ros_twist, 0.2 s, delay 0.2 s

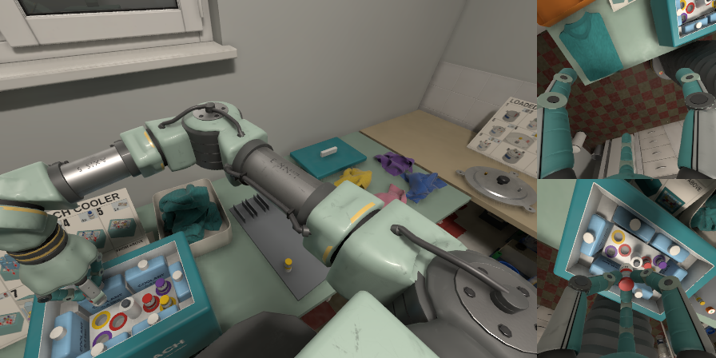R 448 100 281, 4 5 -100, -13 -99 -5, 15, tips 0 -16 145, 13 7 145, -14 8 145. L 412 466 542, 0 0 -100, 0 -100 0, 142, tips 0 82 147, 71 -41 147, -71 -41 147. Base. Head -38 41. Camera 92 -49 731, 59 -47 -66, -62 -79 0

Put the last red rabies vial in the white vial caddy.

right_twist: {linear: {x: 0.002, y: 0.000, z: -0.134}, angular: {x: 0.00, y: 0.00, z: 0.00}}
right_gripper: {position: 0.000}
right_thumb: {thumb_x: 0.000, thumb_y: 0.000, thumb_z: 0.000}
right_index: {index_x: 0.000, index_y: 0.000, index_z: 0.000}
right_middle: {middle_x: 0.000, middle_y: 0.000, middle_z: 0.000}
left_twist: {linear: {x: 0.000, y: 0.000, z: 0.000}, angular: {x: 0.00, y: 0.00, z: 0.00}}
left_gripper: {position: 0.142}
left_thumb: {thumb_x: 0.000, thumb_y: 0.000, thumb_z: 0.000}
left_index: {index_x: 0.000, index_y: 0.000, index_z: 0.000}
left_middle: {middle_x: 0.000, middle_y: 0.000, middle_z: 0.000}
cmd_vel: {linear: {x: 0.000, y: 0.000}, angular: {z: 0.00}}
head: {pan: 0.00, tilt: 0.00}
